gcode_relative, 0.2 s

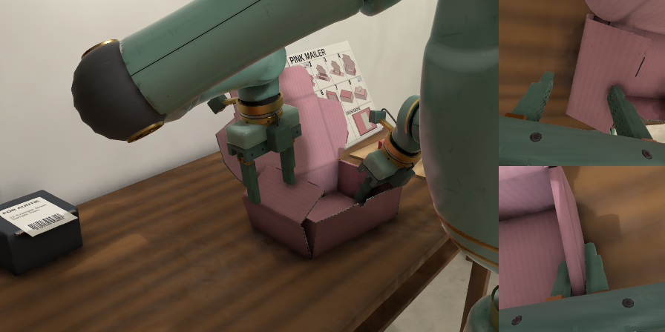R 388 -23 20, 51 10 -85, 19 -98 0, 9. L 336 221 113, 2 -17 -99, 18 -97 17, 64. Base. Camera -317 619 463, 81 -44 -38, -48 -88 0

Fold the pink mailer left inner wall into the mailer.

T1 G91 G1 X0.0 Y0.0 Z0.0 A0.0 B0.0 C0.0 S0.0
T2 G91 G1 X1.1 Y-4.2 Z-2.5 A-1.8 B-0.6 C0.1 S65.8
